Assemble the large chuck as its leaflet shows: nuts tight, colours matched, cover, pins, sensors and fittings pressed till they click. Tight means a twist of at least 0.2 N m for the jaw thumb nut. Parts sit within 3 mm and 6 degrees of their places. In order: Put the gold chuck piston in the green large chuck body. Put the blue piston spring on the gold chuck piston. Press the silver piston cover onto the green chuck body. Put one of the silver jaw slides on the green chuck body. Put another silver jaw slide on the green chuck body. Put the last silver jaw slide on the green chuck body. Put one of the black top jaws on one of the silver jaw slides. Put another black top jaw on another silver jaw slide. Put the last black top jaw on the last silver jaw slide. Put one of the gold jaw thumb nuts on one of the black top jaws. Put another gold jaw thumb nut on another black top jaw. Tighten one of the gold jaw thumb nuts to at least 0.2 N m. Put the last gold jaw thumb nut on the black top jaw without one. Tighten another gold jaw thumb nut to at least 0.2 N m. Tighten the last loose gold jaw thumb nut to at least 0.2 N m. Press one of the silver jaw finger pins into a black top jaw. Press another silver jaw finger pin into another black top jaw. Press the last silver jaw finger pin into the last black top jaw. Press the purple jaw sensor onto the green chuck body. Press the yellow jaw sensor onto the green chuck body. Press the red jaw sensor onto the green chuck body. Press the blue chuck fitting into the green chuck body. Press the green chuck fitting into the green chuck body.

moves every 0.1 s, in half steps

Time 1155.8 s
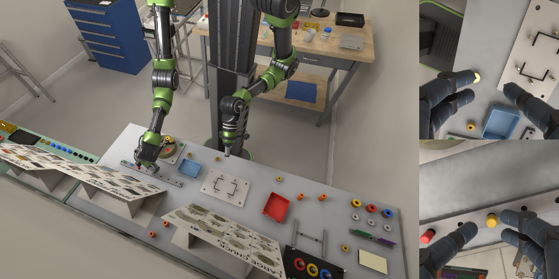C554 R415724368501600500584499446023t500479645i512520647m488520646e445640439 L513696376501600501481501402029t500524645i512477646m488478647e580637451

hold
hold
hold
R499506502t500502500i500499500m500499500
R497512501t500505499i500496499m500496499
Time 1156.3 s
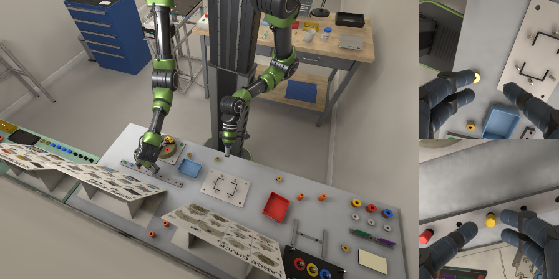C554 R415724368501600500584499446023t500479645i512520647m488520646e445640439 L513696376501600501481501402029t500524645i512477646m488478647e580637451

R497516501t500501500i500499500m500499500
R497518501t500504499i500497499m500497499
R497518501t500501500i500500501m500500501
R497518501t500504499i500497500m500497500
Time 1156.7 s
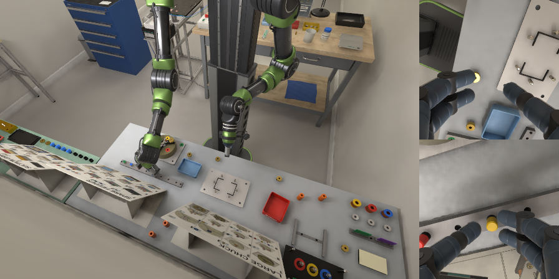C554 R415727368501600500584499446017t500483645i512517646m488517646e444639437 L513696376501600501481501402029t500524645i512477646m488478647e580637451

Rt500499501i500500501m500499501
R499506502
hold
hold
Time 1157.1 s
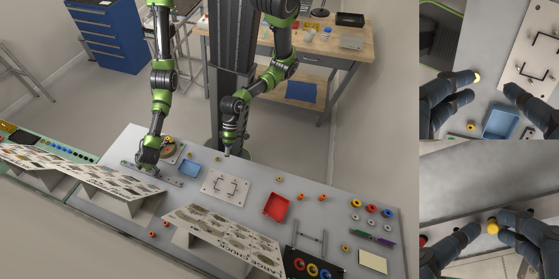C554 R414729367501600500584499446017t500483646i512517647m488516647e444638436 L513696376501600501481501402029t500524645i512477646m488478647e580637451

hold
Rt500502499i500498499m500498499
Rt500504499i500496499m500496499
R501498503t500505500i500494500m500494500
hold
Rt500504500i500496500m500496500
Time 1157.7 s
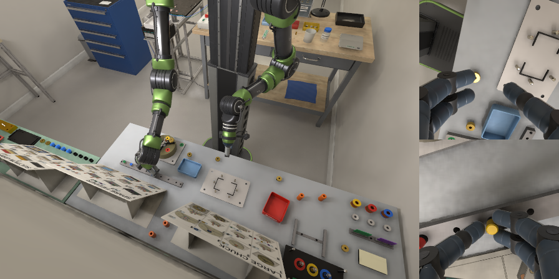C554 R415729367501600500584499446007t500487645i512512647m488511647e444638436 L513696376501600501481501402029t500524645i512477646m488478647e580637451

Rt500505500i500495500m500495500
R501500503t500505500i500495500m500495500
Rt500501499i500498499m500498499
Rt500503498i500497498m500497498
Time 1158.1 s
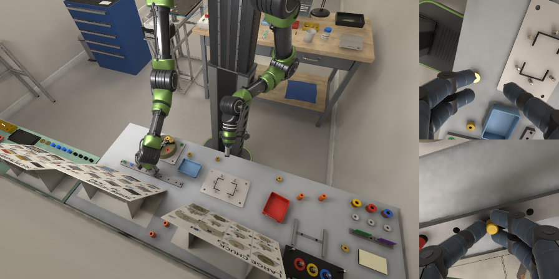C554 R415729367501600500584499446003t500489646i512510647m488509647e444639436 L513696376501600501481501402029t500524645i512477646m488478647e580637451

hold
Rt500505499i500496499m500496499
hold
hold
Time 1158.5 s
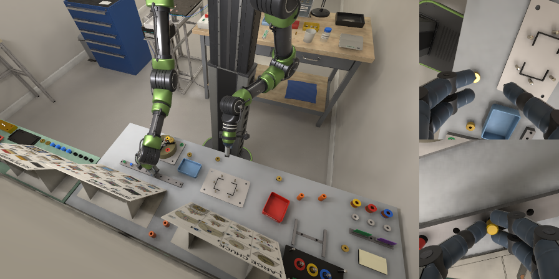C554 R415729367501600500584499446002t500490646i512510647m488509647e444639436 L513696376501600501481501402029t500524645i512477646m488478647e580637451

hold
hold
R501494503
R501488503
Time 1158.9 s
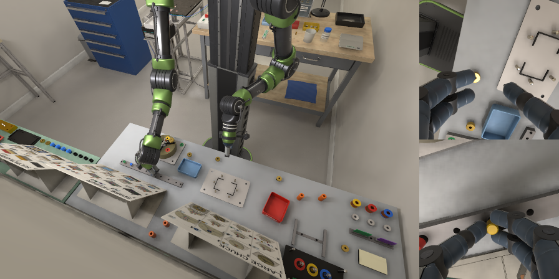C554 R415729368501600500584499446002t500490646i512510647m488509647e444639436 L513696376501600501481501402029t500524645i512477646m488478647e580637451

R501482503
R499480502
R499472502
R501464503
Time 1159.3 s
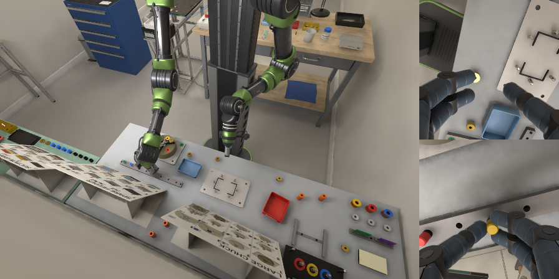C554 R415725367501600500584499446002t500490646i512510647m488509647e444639438 L513696376501600501481501402029t500524645i512477646m488478647e580637451

R506454516500498500500
R510448531501496503500
R512444544501494503500
R514444549501494503500
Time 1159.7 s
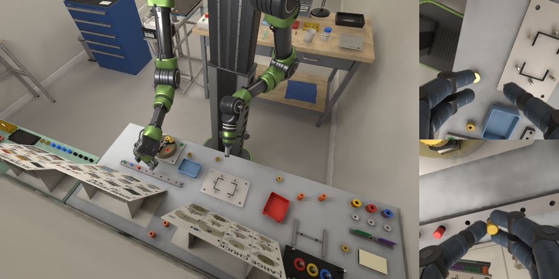C554 R416717372500600500585500448002t500490646i512510647m488509647e446643445 L513696376501600501481501402029t500524645i512477646m488478647e580637451

R514448553500494500500
R517452557500492500500
R518454560500492500500
R520456560500492500500
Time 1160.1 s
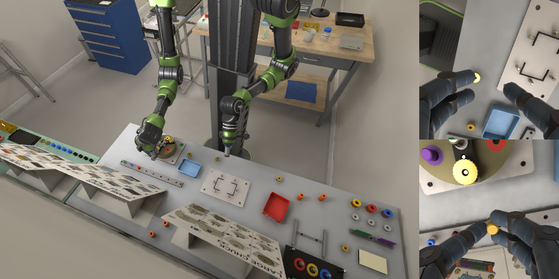C554 R419708381500600499587500451002t500490646i512510647m488509647e448646456 L513696376501600501481501402029t500524645i512477646m488478647e580637451

R519456562501492498500
R520458565501492498500
R523470573
R526484581
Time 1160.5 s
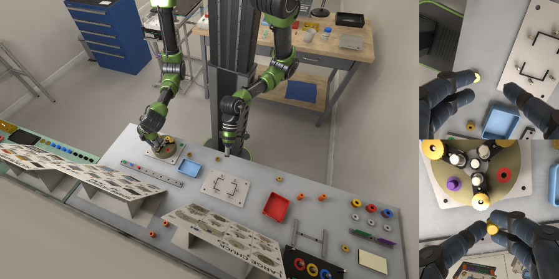C554 R422702392500600500589499455002t500490646i512510647m488509647e450648468 L513696376501600501481501402029t500524645i512477646m488478647e580637451

R527494588
R528498591
R528500591
R527502588
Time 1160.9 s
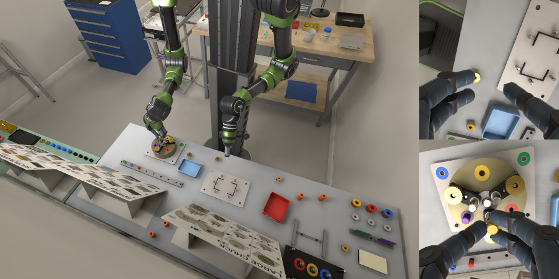C554 R427702407500600500589500455002t500490646i512510647m488509647e452649483 L513696376501600501481501402029t500524645i512477646m488478647e580637451

R521508572500504500500
R515516552500508500500
R511522536500510500500
R509526528500512500500
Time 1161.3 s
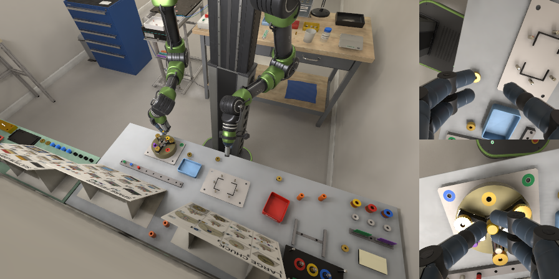C554 R429705415500600499587499451002t500490646i512510647m488509647e453648492 L513696376501600501481501402029t500524645i512477646m488478647e580637451

R506532520500512500500
R503536512500512500500
R502538505501512498500
R501536503501512498500
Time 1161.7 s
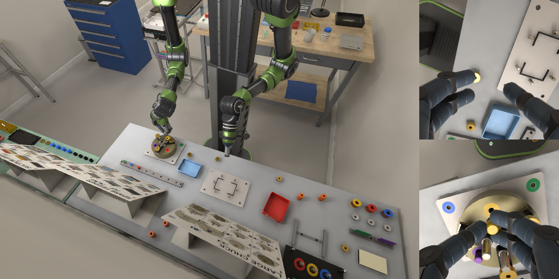C554 R430711418501600500584499445002t500490646i512510647m488509647e453647494 L513696376501600501481501402029t500524645i512477646m488478647e580637451

R502524501
hold
R501504503
hold
R499500502
